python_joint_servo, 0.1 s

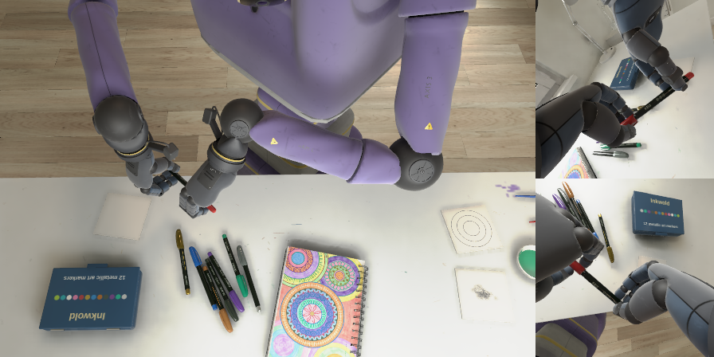R joints 77 -5 -96 55 -99 78 -120, 461 53 866, -65 -2 -76, 76 3 -65, 5, tips 17 28 106, 26 49 107, 7 49 107. L joints 32 32 -53 115 12 -85 59, 453 147 864, -2 -2 -100, -100 -3 2, 10, tips 17 -28 105, 26 -53 106, 7 -53 106. Torso joints 380. Camera 630 484 1588, -36 -34 -87, -70 72 0
right.servo_j([1.348, -0.090, -1.678, 0.962, -1.726, 1.362, -2.094])
right.gripper.move(0.005)
right.move_thumb(0.017, 0.028, 0.106)
right.move_index(0.026, 0.049, 0.107)
right.move_middle(0.007, 0.049, 0.107)
left.servo_j([0.565, 0.554, -0.922, 2.014, 0.205, -1.484, 1.030])
left.gripper.move(0.010)
left.move_thumb(0.017, -0.028, 0.105)
left.move_index(0.026, -0.053, 0.106)
left.move_middle(0.007, -0.053, 0.106)
torso.move(0.380)

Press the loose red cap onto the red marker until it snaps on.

right.gripper.move(0.000)
right.move_thumb(0.018, 0.037, 0.104)
right.move_index(0.026, 0.043, 0.104)
right.move_middle(0.007, 0.045, 0.105)
left.gripper.move(0.016)
left.move_thumb(0.017, -0.024, 0.105)
left.move_index(0.026, -0.057, 0.106)
left.move_middle(0.007, -0.057, 0.106)
